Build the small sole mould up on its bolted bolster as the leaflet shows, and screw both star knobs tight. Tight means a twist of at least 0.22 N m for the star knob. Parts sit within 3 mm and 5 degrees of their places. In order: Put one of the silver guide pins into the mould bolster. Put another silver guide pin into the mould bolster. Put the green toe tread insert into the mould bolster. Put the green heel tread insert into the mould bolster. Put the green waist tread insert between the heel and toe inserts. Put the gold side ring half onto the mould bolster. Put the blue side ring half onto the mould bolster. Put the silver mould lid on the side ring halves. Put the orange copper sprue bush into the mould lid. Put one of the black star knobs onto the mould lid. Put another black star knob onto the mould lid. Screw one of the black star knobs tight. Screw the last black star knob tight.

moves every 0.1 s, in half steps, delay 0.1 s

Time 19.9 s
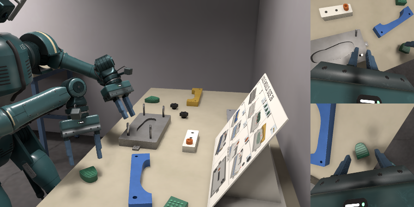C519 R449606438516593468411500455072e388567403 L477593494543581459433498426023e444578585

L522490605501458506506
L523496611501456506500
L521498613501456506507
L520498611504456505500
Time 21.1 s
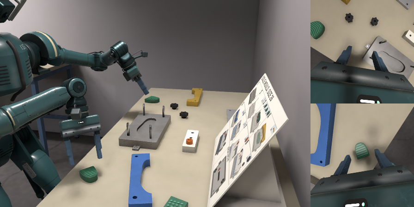C519 R449606438516593468411500455072e388567403 L491591565549587509523497403066e425564621

L515518611499456504507
L515520608499456504500
L515522608498456506506
L513524607497456505500
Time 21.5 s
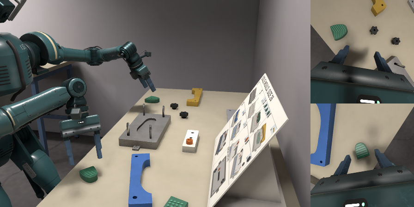C519 R449606438516593468411500455072e388567403 L494594585542588521550498413075e420560626

L514524605498456503507
L514524605499456504500
L511532586499464504500
L505548555499478502500
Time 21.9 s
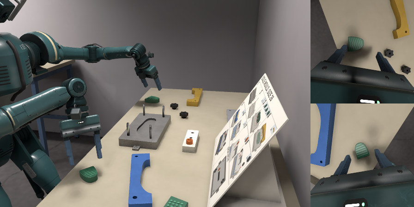C519 R449606438516593468411500455072e388567403 L498600610528591532577498436088e418558628

L502546526500490500500
L501522508
hold
hold
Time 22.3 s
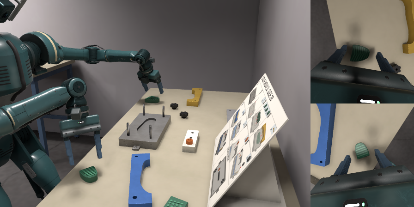C519 R449606438516593468411500455072e388567403 L499607615525591533582499442088e417559628

hold
L500500500
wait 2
L498522499500496500500
L497542500502494501500
L497548500
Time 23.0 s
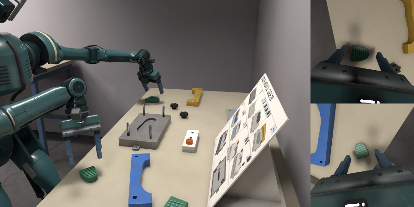C519 R449606438516593468411500455072e388567403 L499610615525591534582499443088e417561628

L500538500500498500500
L500522500
hold
L500500500
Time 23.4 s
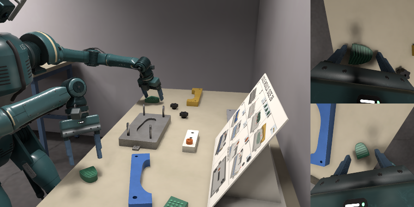C519 R449606438516593468411500455072e388567403 L499616615524591534583499445088e417562627

L500500500500500500460
L500500500500500500460
L500500500500500500460
L500500500500500500460
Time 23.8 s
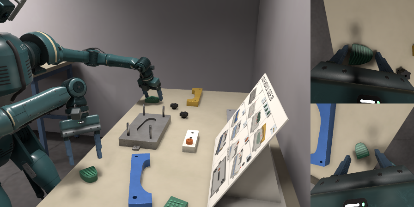C519 R449606438516593468411500455072e388567403 L499616615524591534583499445072e417562627

L500500500500500500460
L500500500500500500490
L500500500500500500490
L500500500500500500490
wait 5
L500466497
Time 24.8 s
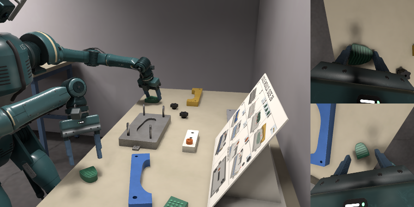C519 R449606438516593468411500455072e388567403 L499616615524591534583499445065e417562627

L501432488500504500500
L500420458500512500500
L497434427500522500500
L499448407500530500500
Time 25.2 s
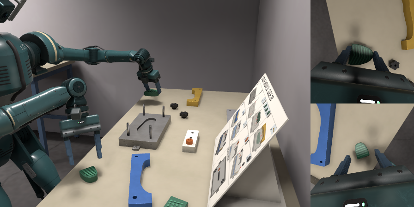C519 R449606438516593468411500455072e388567403 L498603607527591532578499438065e419560627

L498454401500532500500
L496460397500532500500
L497462396500532500500
L497466396500532500500
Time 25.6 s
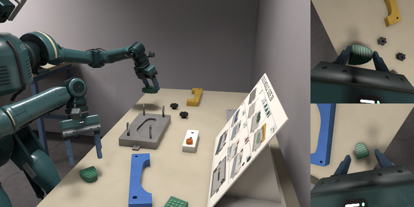C519 R449606438516593468411500455072e388567403 L497594586534591525562499421065e426564620

L496470394500534500500
L495476392498534499500e541510455
L497484393498534499500e540500457
L496492390500534500500e540500453
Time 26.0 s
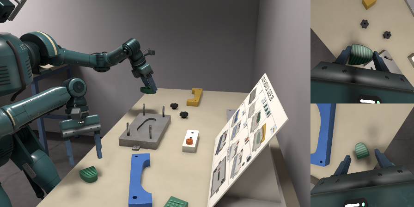C519 R449606438516593468411500455072e388567403 L496589566539591517543499410065e432567613

L496498390500534500500e540498450
L495506389500534500500e536496452
L493514391497534500500e533500450
L494522393497534500500e528512446
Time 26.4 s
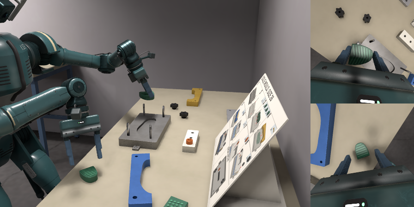C519 R449606438516593468411500455072e388567403 L494590540542591506517499401065e442566600

L494528393500534500500e524520441
L494530393500532500500
L493532398500532500500
L493534398498532499500
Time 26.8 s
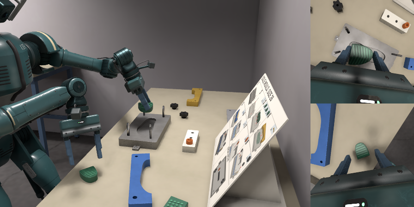C519 R449606438516593468411500455072e388567403 L493597518542591496493499400065e446570587

L493534405498530499500
L494542428500522500500
L497546456500514500500
L498532482
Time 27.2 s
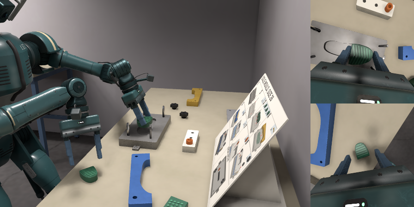C519 R449606438516593468411500455072e388567403 L491606502540591489476499403065e447574577

hold
hold
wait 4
L502502501
L502506504
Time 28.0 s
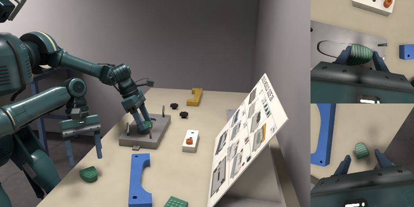C519 R449606438516593468411500455072e388567403 L491607502540591488476498403065e447575577

L502512504501500498500
L499516502
L500516497
L500514497
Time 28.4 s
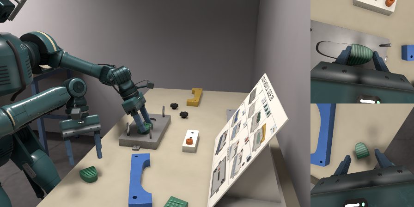C519 R449606438516593468411500455072e388567403 L492610502541591489476499403065e447576578

L500508497
hold
hold
hold
hold
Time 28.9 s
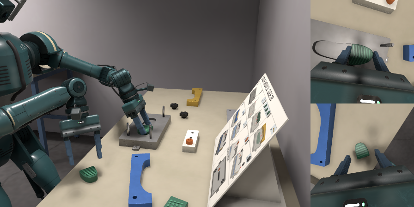C519 R449606438516593468411500455072e388567403 L492611502541590489476499403065e446576578

L500502500500500500511
hold
hold
hold
R503510500500496500500 L500490500
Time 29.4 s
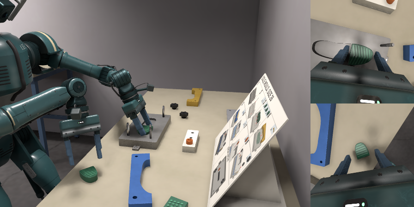C519 R449606438516593468411500455072e388567403 L492612502541590489476499403076e446577578

R504528498502492501500e494496491 L500472500
R504542498502490501500e492496490 L497452505
R501540498501494498500e493504495 L492440519
R500530500 L483444542499500502500
